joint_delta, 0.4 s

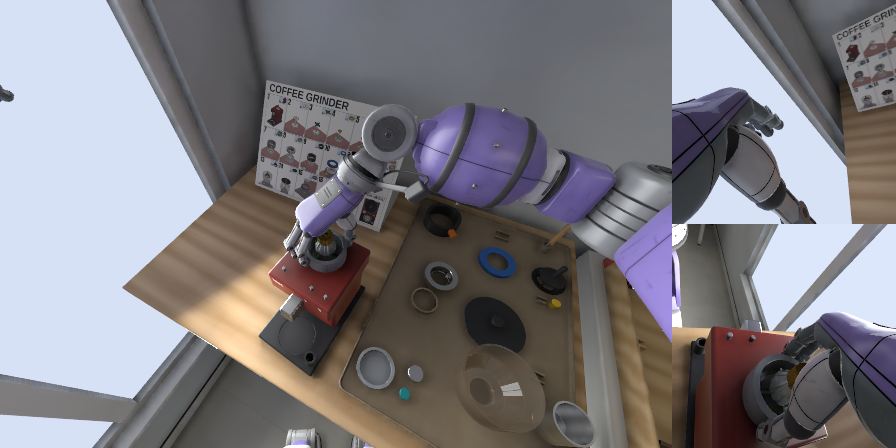R joints 75 30 -77 104 98 -70 -47, 334 26 191, 0 0 -100, -41 91 0, 68, tips 15 5 124, 23 87 126, 6 88 125, -11 43 56. L joints 81 102 -50 112 93 -70 14, 356 449 416, 9 0 -100, -100 0 -9, 96, tips 15 12 123, 21 -106 124, 4 -106 125, -13 -107 122. Torso joints 541. Base. Head 1 51. Camera 77 2 580, 63 1 -78, 2 -100 0

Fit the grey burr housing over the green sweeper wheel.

R500500500500499500500505t500497500i500503500m500503500r500500500
